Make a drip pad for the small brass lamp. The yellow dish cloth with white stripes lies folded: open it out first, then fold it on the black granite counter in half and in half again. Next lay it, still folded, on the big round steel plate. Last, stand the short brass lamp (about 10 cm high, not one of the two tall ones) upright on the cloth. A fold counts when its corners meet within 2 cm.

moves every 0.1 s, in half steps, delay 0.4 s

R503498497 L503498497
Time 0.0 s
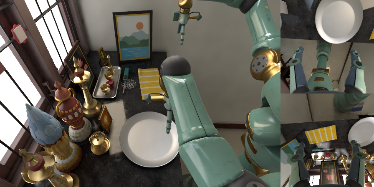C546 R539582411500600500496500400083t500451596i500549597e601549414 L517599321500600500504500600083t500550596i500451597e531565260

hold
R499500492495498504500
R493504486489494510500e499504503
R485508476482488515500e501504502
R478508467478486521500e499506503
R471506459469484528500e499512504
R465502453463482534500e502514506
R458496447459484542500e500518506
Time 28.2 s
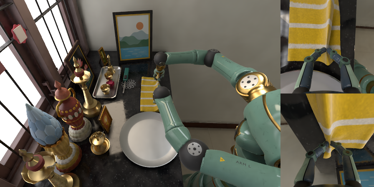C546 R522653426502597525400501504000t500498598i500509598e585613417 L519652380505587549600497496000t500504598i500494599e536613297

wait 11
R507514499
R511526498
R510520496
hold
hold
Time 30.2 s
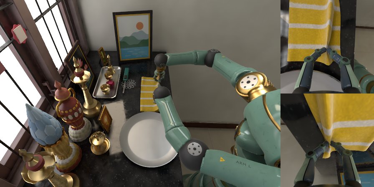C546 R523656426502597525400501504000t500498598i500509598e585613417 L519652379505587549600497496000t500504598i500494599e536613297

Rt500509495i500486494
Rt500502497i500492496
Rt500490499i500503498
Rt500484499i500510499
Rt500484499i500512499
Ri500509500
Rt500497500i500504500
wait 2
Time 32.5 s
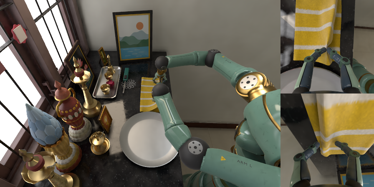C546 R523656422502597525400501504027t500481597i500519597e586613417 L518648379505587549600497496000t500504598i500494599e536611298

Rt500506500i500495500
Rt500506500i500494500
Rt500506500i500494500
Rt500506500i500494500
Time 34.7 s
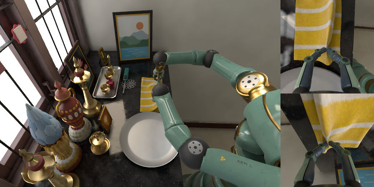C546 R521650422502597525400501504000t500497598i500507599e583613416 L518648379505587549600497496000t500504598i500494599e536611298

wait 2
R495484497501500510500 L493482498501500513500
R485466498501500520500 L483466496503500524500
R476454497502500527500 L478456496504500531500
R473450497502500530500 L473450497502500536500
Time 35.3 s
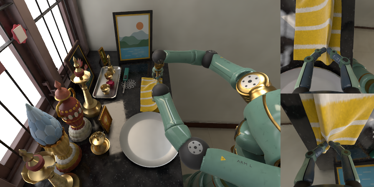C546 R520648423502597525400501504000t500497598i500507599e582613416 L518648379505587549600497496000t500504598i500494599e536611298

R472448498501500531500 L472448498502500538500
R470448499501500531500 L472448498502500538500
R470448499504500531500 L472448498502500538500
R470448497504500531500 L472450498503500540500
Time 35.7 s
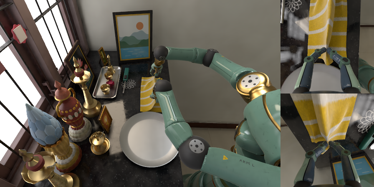C546 R515641422488596526401486504000t500497598i500507599e583612416 L513641379489586551599515495000t500504598i500494599e535607296

R469446498502500533500 L469448498504500539500
R466444498502500533500 L465444499503500537500
R453430498501500531500 L453432498502500538500
R443418499501500531500 L443420499502500538500
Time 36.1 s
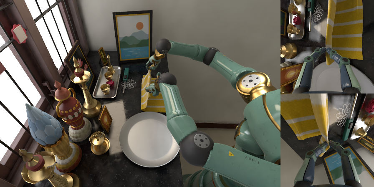C546 R508631423466590527407464504000t500497598i500507599e583610417 L506630380465579551590543496000t500504598i500493599e534599295

R436414497502500533500 L435414498502500538500
R438416499504500531500 L438414499502500538500
R446426499504500529500 L446426499503500534500
R460444497501500523500 L460444497502500527500
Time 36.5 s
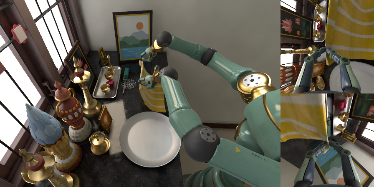C546 R498617423446580528418443504000t500497598i500507599e580610416 L496617380445565552574567496000t500503598i500493599e535592295

R492486497501500510500 L493486495502500511500
R526526496502500496500e527508513 L527528495500500494500
R550552496500500484500e549506523 L550554493500500482500
R560564496497500479500 L560564493499500474500
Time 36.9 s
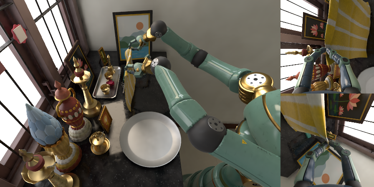C546 R485601423430566529432427503000t500497598i500507599e568609411 L483600380430548553555583497000t500503598i500493599e538586299

R563570493499500477500 L564570494499500472500
R566572493500500476500 L566572493499500472500
R567572495499500474500 L567572492499500472500
R568572493497500476500 L567572492498500470500
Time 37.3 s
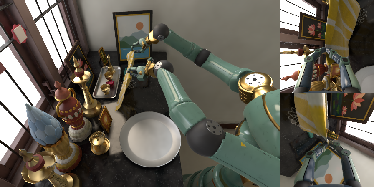C546 R490607423434569529429430503000t500497598i500507599e572610413 L488607380433552553560580497000t500503598i500493599e536587297

R568572493497500476500 L568572493498500470500
R568570493499500474500 L570570495496500469500
R570568495499500474500 L570570495498500467500
R571568494499500474500 L571568494499500466500
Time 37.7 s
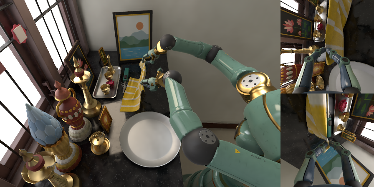C546 R504623422447580528417444503000t500497598i500507599e585608418 L502623379445565553575566497000t500503598i500493599e534592294

R571568494499500474500 L571566494499500466500
R570566495497500476500 L568566493498500467500
R561556494499500477500 L561558494498500470500e505548503
R551546495499500480500 L551546495499500474500
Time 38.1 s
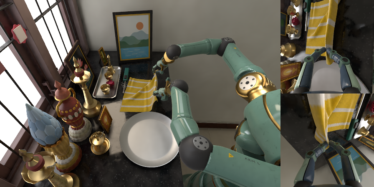C546 R519639422463589528408460504000t500497598i500507599e597599419 L517639379462577552589546496000t500503598i500493599e533599293

R540536497500500482500 L541536496500500479500
R531526496500500484500 L531528496498500483500
R519514497499500490500 L519514497499500490500
R509504498
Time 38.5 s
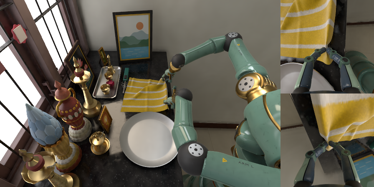C546 R533652421479594527403477504000t500497598i500507599e601593419 L531652378481584551597524496000t500503598i500493599e534609293

hold
hold
hold
hold
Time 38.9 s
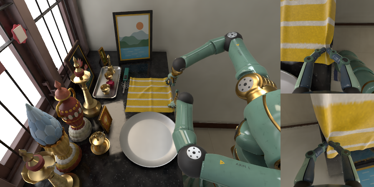C546 R538658421488596526401486504000t500497598i500507599e601592419 L536658378490586550599514496000t500503598i500493599e534614293

Rt500511495 Li500515493
Rt500504497i500492496 Lt500497497i500508495
Rt500492499i500504498 Lt500508499i500496498
Rt500483498i500512498 Lt500516499i500487498
Rt500483499i500514499 Lt500517499i500485499
Rt500489499 Lt500510499i500489500
Ri500505500 Li500495500
Rt500499500
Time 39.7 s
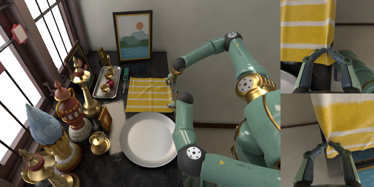C546 R538658421488596526401486504004t500493597i500508597e601592419 L536657378490586550599514496004t500507597i500493597e534614293

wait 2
R496472498 L496474498
R486448502501500502500 L485450498
R464444510501500504500 L463444498501500504500
R441450520501500510500 L441450499501502510500
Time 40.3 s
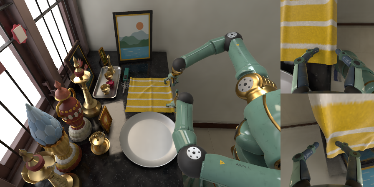C546 R538658421488596526401486504030t500479596i500520597e601592419 L536657378490586550599514496030t500521596i500480597e534614293

R423456527501500513500 L422456502501500513500
R417460530502500514500 L416460501501500513500
R427466526502500511500e435570490 L425466499501500510500
R445472519502500509500e441544488 L443474499499500508500
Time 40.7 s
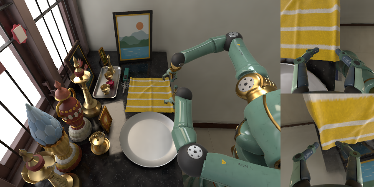C546 R534650422486595527401485504030t500479597i500520597e601593419 L532650378489585551599515496030t500521596i500480597e533610293

R470482508 L472484498
R491492502500500503500 L492494497
R502498499 L502498496501500502500
hold
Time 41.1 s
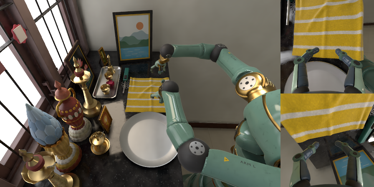C546 R517642428478594527403476504030t500479597i500520597e590608418 L515641378482584551597523496030t500521596i500480597e533605294

hold
R500516497501500489500 L500516497499500490500
R499534498500500479500 L500534497500498479500
R497544500499500472500 L497544497499498472500
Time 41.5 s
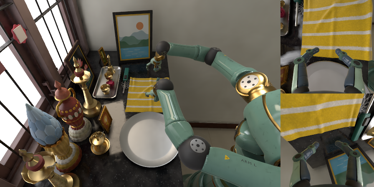C546 R513640430476593527404474504030t500479597i500520597e585611417 L510640379480584551597526496030t500521596i500480597e534604295

R497548500499498469500 L497548497499498469500
R497548497499498474500 L502548496500498476500
R500544497500500484500 L505544496501500486500
R503536497 L505536496500500494500
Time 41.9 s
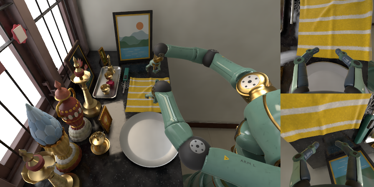C546 R512643430483595527402481504030t500479597i500520597e582613416 L510643378486585551598518496030t500521596i500480597e534607296

R505526496 L503526497
R503518497 L503518497
R503510497 L502510496
R503504497 L502504496
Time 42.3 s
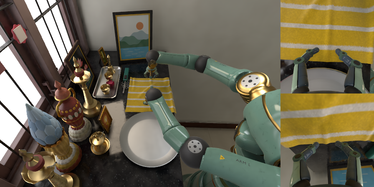C546 R511654430500597526400500503030t500479597i500520597e574619412 L510654378501586550600501497030t500521596i500480597e537613299

hold
hold
Rt500505500i500495500 Lt500496500i500504500
hold
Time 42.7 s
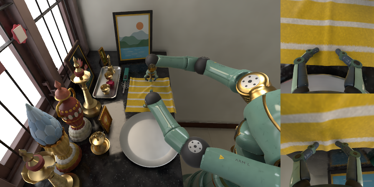C546 R512658430501597526400500503030t500479597i500520597e574620412 L510658379501586551600500497030t500521596i500480597e538616300

Rt500505500
Rt500505500i500495500 Lt500495500i500505500
Rt500505500i500495500
Rt500505500i500495500 Lt500495500i500500501
Rt500506500i500495500 Lt500495500i500499500
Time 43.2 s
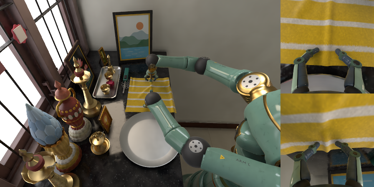C546 R512658430501597526400500504026t500481597i500519597e574620412 L510658379501586551600500497029t500520596i500480597e538616301

Ri500495500 Lt500494500
Rt500506499i500495500
Rt500507499i500495500 L500504497t500493499
Ri500495500
